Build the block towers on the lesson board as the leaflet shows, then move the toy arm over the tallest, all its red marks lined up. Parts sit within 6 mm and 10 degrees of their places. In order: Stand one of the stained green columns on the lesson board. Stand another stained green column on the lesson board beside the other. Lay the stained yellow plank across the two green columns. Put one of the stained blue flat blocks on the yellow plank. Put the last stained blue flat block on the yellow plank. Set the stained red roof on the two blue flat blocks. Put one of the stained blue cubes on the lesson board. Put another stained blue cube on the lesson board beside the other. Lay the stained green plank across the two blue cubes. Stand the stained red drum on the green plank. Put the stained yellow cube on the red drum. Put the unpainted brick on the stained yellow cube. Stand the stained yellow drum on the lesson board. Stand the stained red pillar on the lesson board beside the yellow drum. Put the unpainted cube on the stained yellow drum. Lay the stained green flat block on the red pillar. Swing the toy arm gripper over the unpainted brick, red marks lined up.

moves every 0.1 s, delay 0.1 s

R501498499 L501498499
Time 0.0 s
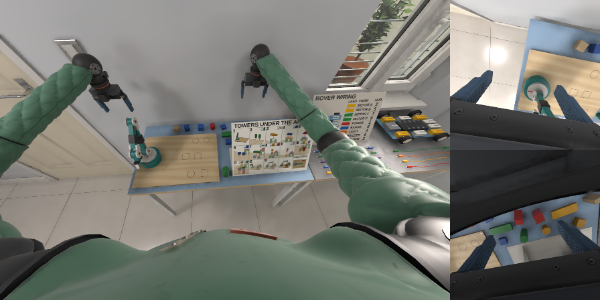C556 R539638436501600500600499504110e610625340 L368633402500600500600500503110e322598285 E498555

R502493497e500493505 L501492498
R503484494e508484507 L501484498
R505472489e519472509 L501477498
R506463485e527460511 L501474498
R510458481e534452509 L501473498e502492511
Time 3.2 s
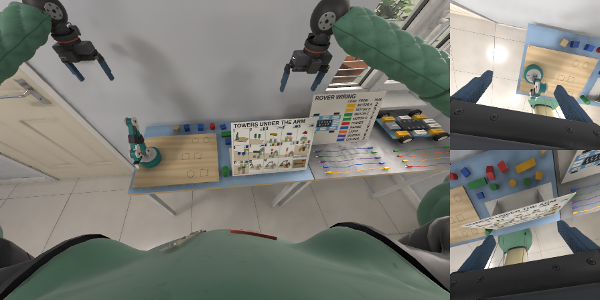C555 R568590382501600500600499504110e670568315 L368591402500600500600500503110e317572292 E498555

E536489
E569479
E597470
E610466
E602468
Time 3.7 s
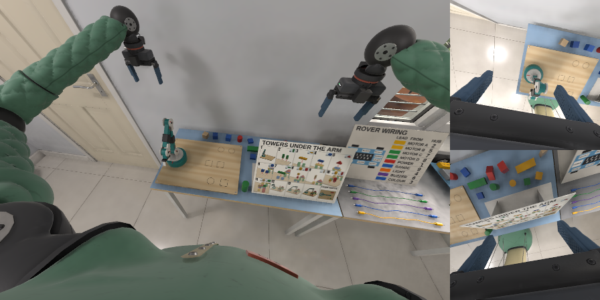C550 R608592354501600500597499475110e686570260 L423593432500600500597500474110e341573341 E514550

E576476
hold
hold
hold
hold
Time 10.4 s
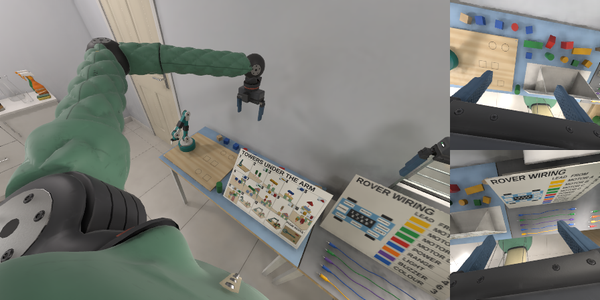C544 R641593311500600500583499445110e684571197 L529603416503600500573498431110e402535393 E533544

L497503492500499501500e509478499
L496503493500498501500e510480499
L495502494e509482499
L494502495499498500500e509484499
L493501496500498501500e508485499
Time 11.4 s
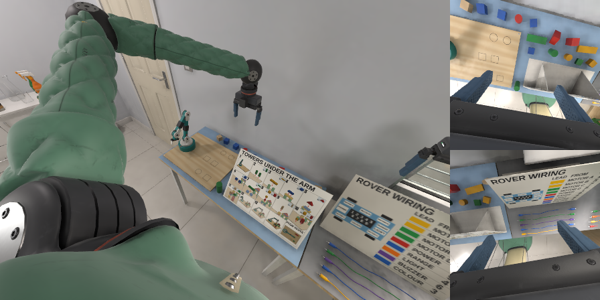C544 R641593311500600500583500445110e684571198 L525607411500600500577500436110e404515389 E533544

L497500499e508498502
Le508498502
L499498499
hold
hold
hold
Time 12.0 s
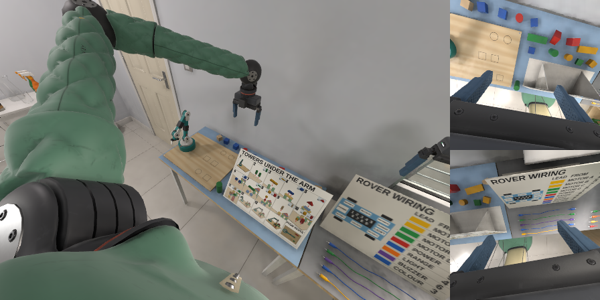C544 R641593311500600500583499445110e684571198 L524607411500600500577500437110e404513388 E533544

hold
hold
L499499500
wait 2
L494507492500503500460e499516505
L487516485500506500460e491531506
L479526477500508500460e481541504
L474531471500511500460e479534500
L473535468500512500481
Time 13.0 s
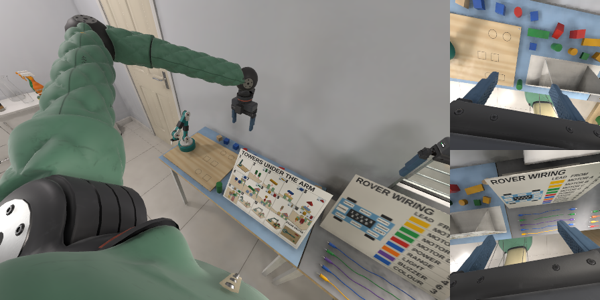C544 R641594311500600500583500445110e684571198 L519614406500600500572500431080e397524389 E533544

L475534468500513500500
L476533469500513500500e483530497
L475533469500513500500e481531495
L474534469500512500500e486522495
L474536468500512500500
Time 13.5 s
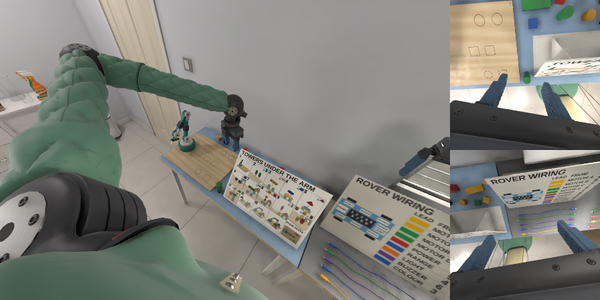C544 R641593312500600500583500445110e684571198 L506633389500600500554500416061e385538386 E533544

L477538470500511500500
L478543472500510500500
L484545478500508500500
L488548482500507500500e511516507
L491548487500505500500e515513510
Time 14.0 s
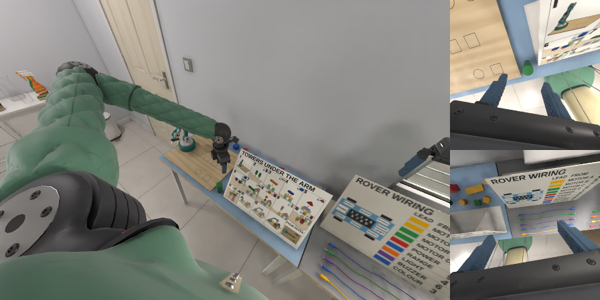C544 R641594312500600500583499445110e685571198 L494656374500600500536500407061e378550383 E533544

Re500505504 L491545490e514517509
L494532494500501500500e509520504
Re500503505 L497521497e503521502
L499509499e502513501
Le504506502
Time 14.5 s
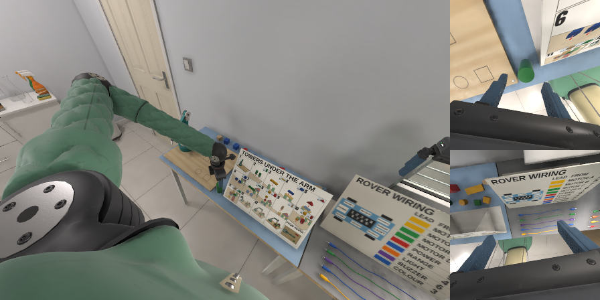C544 R641593312500600500583499445110e684571198 L490676370500600500531500405061e381558385 E533544

hold
hold
hold
hold
L501509498500501500500e508509504
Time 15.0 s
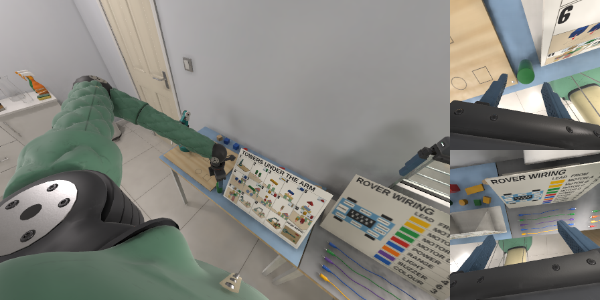C544 R641593312500600500583499445110e685571198 L490677370500600500531500405061e381560385 E533544

L503519498500502500500e509520504
L502524499e511519505
L500524499e513513506
L499520499
L499514499
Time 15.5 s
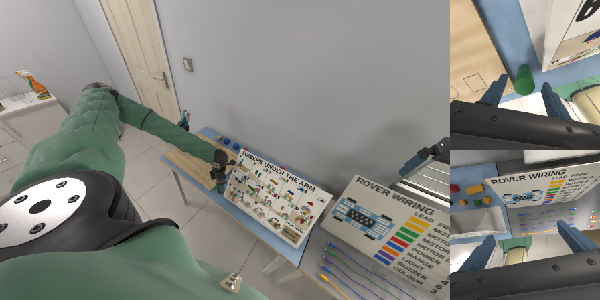C544 R641594312500600500583499445110e685571198 L491687370500600500530500405061e384566386 E533544

L499506499
hold
hold
L499498500500500500463
hold
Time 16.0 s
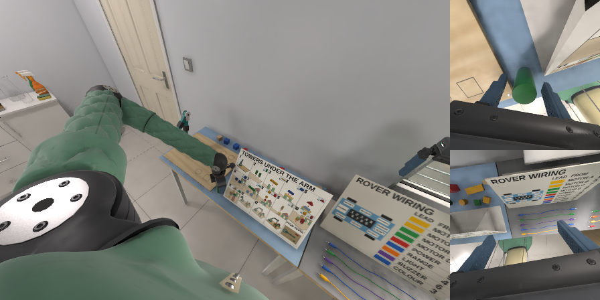C544 R641594312500600500583499445110e685571198 L491691370500600500530500405061e385568386 E533544

hold
L500499499
hold
hold
L500497499
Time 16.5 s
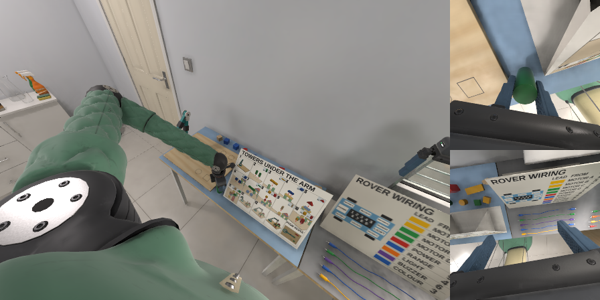C544 R641594312500600500583499445110e684571198 L491691370500600500530500405034e385568386 E533544

L500489500
L501480502501499500500
L500476511501497500500
L498479522500495500500
L495488536499493500500e497491499
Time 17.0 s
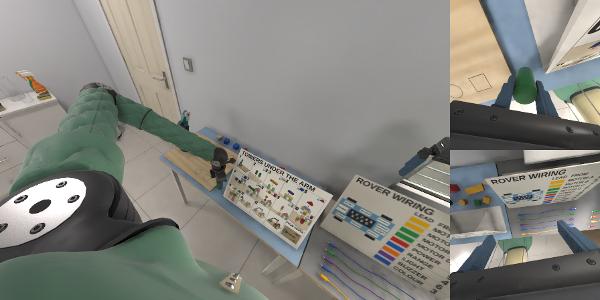C544 R641594312500600500583499445110e684571198 L491684374500600501533501405034e383566385 E533544

L493497547500490500500e501493501
L494500553501489500500
L496500552501488500500
L498498552500488500500
L501496551500489500500e515497509
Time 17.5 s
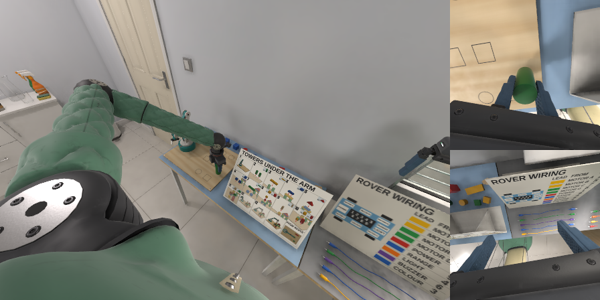C544 R641593312500600500583499445110e685571198 L489682400500600500550500414034e380562384 E533544

L504497549501489500500
L506497552501488500500
L508498550501488500500
L512497550501489500500e531504515
L512498547501489500500e532503515
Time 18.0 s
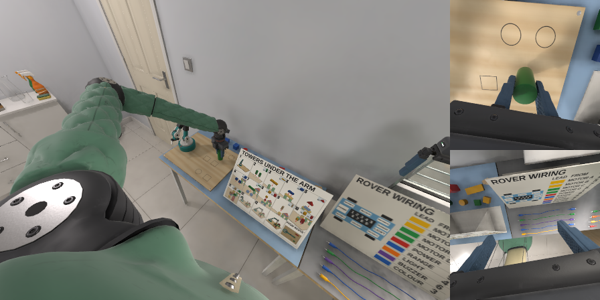C544 R641593312501600500583499445110e685571198 L492682428500600500568500426034e388562388 E533544

L511498541501490500500e531503514
L508498529501493500500
L505496519501495500500
L502497508
hold
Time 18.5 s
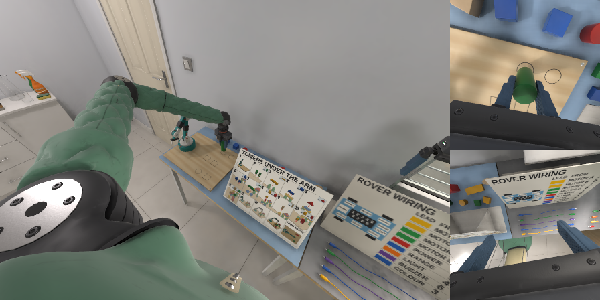C544 R641593311500600500583499445110e684571197 L497681445500600500577500437034e398562392 E533544

L500499499
hold
hold
hold
L499507497
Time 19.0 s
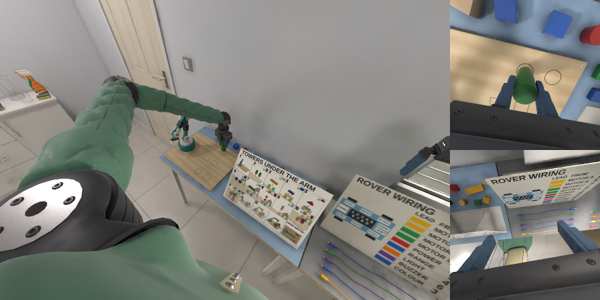C544 R641593311500600500583499445110e684571197 L497681445500600500577500437034e399563393 E533544

L499515496
L500515496
L501509498
L501503499
L500500498500500500518
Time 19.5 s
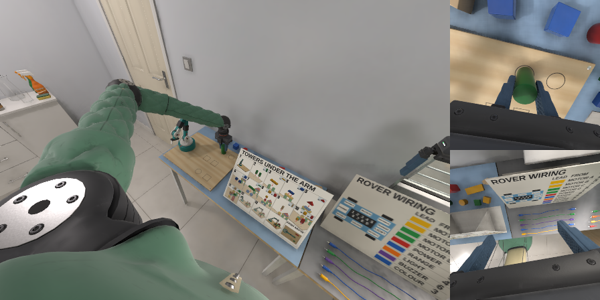C544 R641593311500600500583499445110e684571197 L497687444500600500577500437034e400565393 E533544

hold
hold
hold
L500496499
L500487500
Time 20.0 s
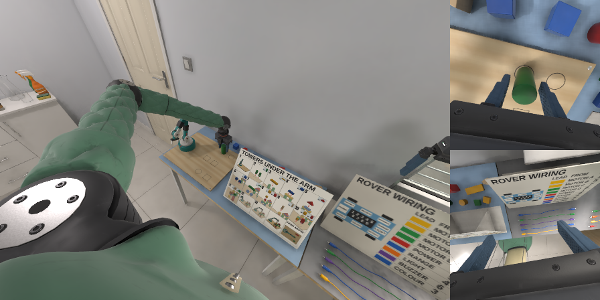C544 R641593311500600500583499445110e684571197 L497688444500600500577500437052e400566393 E533544

L501477500e504492502
L503467498e503487502
L506462496499500500509
L515473490498500501500
L527487485498501502500
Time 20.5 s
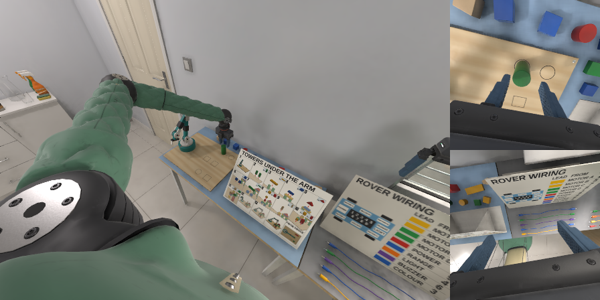C544 R641594311501600500583499445110e684571197 L499675443500600499577500437052e398561393 E533544

L537497479497501503500e538502514
L543501474496501503500e545503515
L545502472496501503500e547506514
L544502471497501503500e547507512
L542502469497500503500e546510510
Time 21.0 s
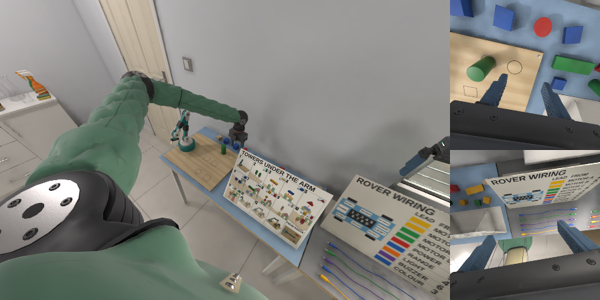C544 R641593311500600500583499445110e684570197 L520674431494600493576500435061e413560398 E533544

L541500467496500503500e547506509
L538503464496501503500
L538502463496501503500
L536502461496501503500
L534503460496501503500e543510502
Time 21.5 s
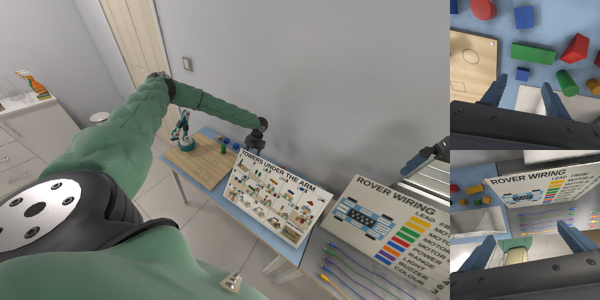C544 R641593311500600500583500445110e684571197 L541675412488598487576500435061e433562402 E533544

Re499503506 L530502461496501503500e543507502
L527501464497501502500
L520501471497500502500
L513498483498500501500
L506499492
